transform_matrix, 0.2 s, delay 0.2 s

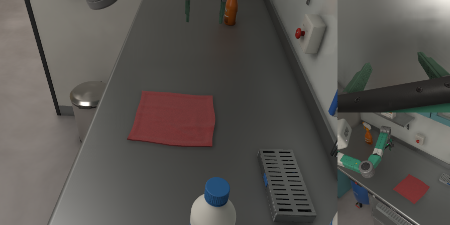R 254 390 153, 0 0 -100, 0 -100 0, 99. Base. Camera 1273 358 577, -77 -6 -63, -9 100 0
matrix: 1.000 0.001 -0.002 0.254 0.001 -1.000 -0.002 0.390 -0.002 0.002 -1.000 0.153; gripper: 0.099
base: 0.000 0.000 0.000

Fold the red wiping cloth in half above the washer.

matrix: 1.000 -0.004 0.003 0.344 -0.004 -1.000 -0.001 0.369 0.003 0.001 -1.000 0.143; gripper: 0.089
